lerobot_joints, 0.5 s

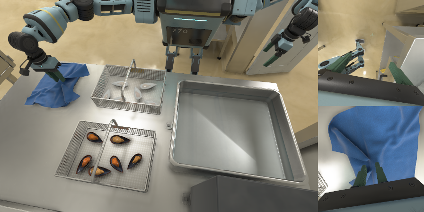R joints -35 124 50 43 119 -89 -20, 553 -613 938, 0 10 -99, 4 -99 -10, 25. L joints 76 121 -43 135 -58 77 -82, 265 419 956, -4 -21 -98, 98 -19 0, 110. Torso joints 350. Camera 987 -37 1514, -52 -9 -85, -15 99 -1
{"right_j1.pos": -34.6, "right_j2.pos": 124.3, "right_j3.pos": 50.1, "right_j4.pos": 43.3, "right_j5.pos": 118.7, "right_j6.pos": -89.1, "right_j7.pos": -20.3, "right_grip.pos": 23, "left_j1.pos": 76.1, "left_j2.pos": 121.2, "left_j3.pos": -43.2, "left_j4.pos": 135.2, "left_j5.pos": -57.8, "left_j6.pos": 76.9, "left_j7.pos": -82.1, "left_grip.pos": 100, "t1.pos": 350.2}

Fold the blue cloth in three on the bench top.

{"right_j1.pos": -26.6, "right_j2.pos": 123.3, "right_j3.pos": 48.8, "right_j4.pos": 45.9, "right_j5.pos": 115.9, "right_j6.pos": -94.4, "right_j7.pos": -18.5, "right_grip.pos": 55, "left_j1.pos": 76.2, "left_j2.pos": 121.3, "left_j3.pos": -43.3, "left_j4.pos": 135.3, "left_j5.pos": -57.8, "left_j6.pos": 76.9, "left_j7.pos": -82.2, "left_grip.pos": 100, "t1.pos": 350.2}
